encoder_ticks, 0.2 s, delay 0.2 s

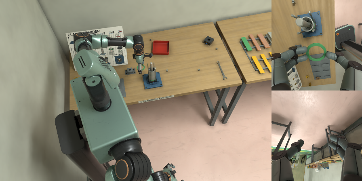R joints -46 -1 122 9 -46 -108, 283 -207 946, 51 12 -85, -23 97 0, 70, tips 0 -44 145, 12 43 147, -12 43 147. L joints -20 70 106 66 -76 81, 362 482 1058, 0 -1 -100, -43 -90 1, 44, tips 0 31 130, 12 -30 131, -12 -30 131. Torso joints 943. Base. Camera 66 -474 2317, 13 53 -84, 93 -37 -9
1529,2040,3440,2153,1525,815,70,0,-44,145,12,43,147,-12,43,147,1822,2846,3259,2798,1181,2964,44,0,31,130,12,-30,131,-12,-30,131,943,0,0,2048

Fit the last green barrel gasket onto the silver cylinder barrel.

1530,2041,3440,2153,1524,815,70,0,-43,145,12,43,147,-12,43,147,2007,2711,3194,2715,1003,2998,29,0,26,128,12,-28,130,-12,-27,130,943,0,0,2048
